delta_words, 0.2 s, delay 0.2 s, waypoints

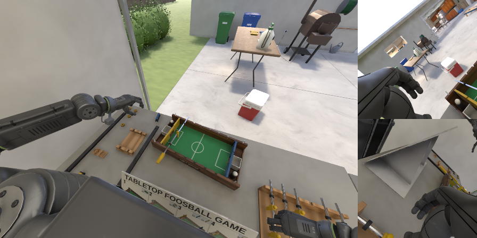R 341 553 -12, 0 100 1, -92 -1 38, 29, tips 12 18 104, 20 60 105, 5 60 105, -8 33 56, -18 33 50. L -194 390 406, 27 91 30, -61 41 -68, 35, tips 13 -16 104, 20 -63 106, 5 -63 105, -8 -33 56, -18 -33 50. Base. Camera 681, 0 75 67, 100 0 0

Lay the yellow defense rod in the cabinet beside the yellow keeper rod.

R right 14 down 2 near 14 tipaway 0 close 1t500501500i500500500m500500500r500500500l501500499 L left 1 down 1 away 1 tipaway 0 close 1t500499500i500500500r500500499l500500500 B501500500
